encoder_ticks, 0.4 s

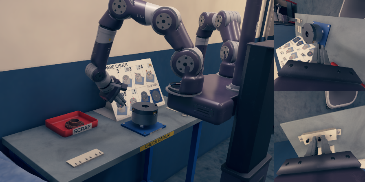R joints 30 36 46 91 1 6 -32, 337 -347 42, 0 0 -100, -2 100 0, 17. L joints 27 33 32 101 54 52 -74, 374 187 173, 2 -71 -71, -2 71 -71, 4. Torso joints 855. Base. Camera -486 1050 616, 64 -71 -30, -73 -68 7
2389,2461,2577,3088,2058,2116,1686,17,2353,2429,2409,3194,2660,2643,1209,4,855,0,0,2048

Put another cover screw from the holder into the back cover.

2390,2456,2575,3091,2055,2119,1688,0,2354,2429,2409,3194,2660,2643,1209,0,855,0,0,2048
